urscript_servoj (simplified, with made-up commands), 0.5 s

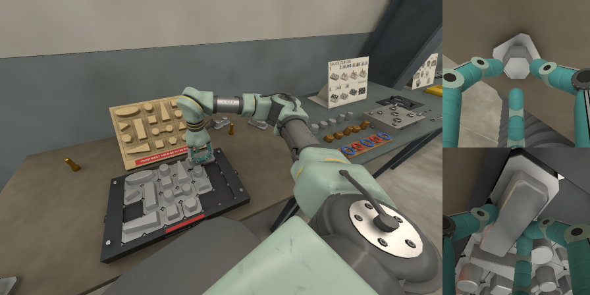R joints 85 41 -81 105 -132 118 33, 489 -200 46, -1 0 -100, -98 18 1, 25, tips 0 -30 147, 5 14 140, -6 14 140. L joints 95 74 -97 112 -123 106 -22, 413 414 37, 0 0 -100, 90 -43 0, 33, tips 0 25 147, 21 -12 147, -21 -12 147. Torso joints 323. Base. Camera 95 -44 493, 61 -40 -69, -55 -84 0
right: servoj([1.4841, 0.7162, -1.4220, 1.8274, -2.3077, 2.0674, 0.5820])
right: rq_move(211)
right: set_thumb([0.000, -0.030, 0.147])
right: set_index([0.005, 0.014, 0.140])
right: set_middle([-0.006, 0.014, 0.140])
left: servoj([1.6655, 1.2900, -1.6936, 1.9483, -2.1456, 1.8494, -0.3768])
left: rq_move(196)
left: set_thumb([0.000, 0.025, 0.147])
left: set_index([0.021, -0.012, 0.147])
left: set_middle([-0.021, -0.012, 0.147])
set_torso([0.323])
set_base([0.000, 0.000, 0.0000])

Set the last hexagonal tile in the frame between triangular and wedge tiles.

right: servoj([1.4849, 0.7229, -1.4223, 1.8300, -2.3071, 2.0667, 0.5784])
right: rq_move(238)
right: set_thumb([0.000, 0.004, 0.129])
right: set_index([-0.011, -0.006, 0.124])
right: set_middle([0.009, -0.005, 0.125])
left: servoj([1.6482, 1.2867, -1.6933, 1.9551, -2.1473, 1.8305, -0.3573])
left: rq_move(183)
left: set_thumb([0.000, 0.029, 0.147])
left: set_index([0.025, -0.015, 0.147])
left: set_middle([-0.025, -0.014, 0.147])
set_base([0.000, 0.000, 0.0004])
